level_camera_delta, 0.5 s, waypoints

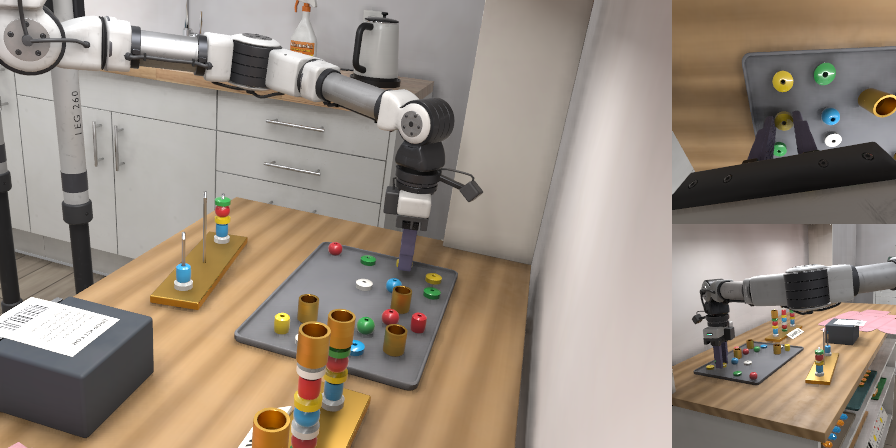R 150 402 880, 1 100 1, -14 1 -99, 25. Base. Camera 436, 3 37 93, 100 -9 0

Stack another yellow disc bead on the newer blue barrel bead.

R430445474500500500496 B500500500
